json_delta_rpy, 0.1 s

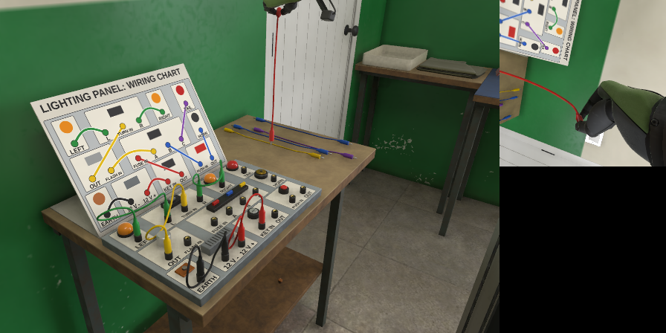R 360 -519 1225, -14 -89 -44, 99 -16 1, 0, tips 15 37 124, 16 59 126, 7 45 63, -10 43 55. Camera 512 490 1332, -7 -88 -47, -100 8 1

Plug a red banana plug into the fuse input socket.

{"arm": {"position": {"x": 9.1, "y": 11.4, "z": -2.3}, "rotation": {"roll": 2.7, "pitch": -1.7, "yaw": 2.3}, "thumb": {"thumb_x": -0.1, "thumb_y": 0.8, "thumb_z": -1.0}}}
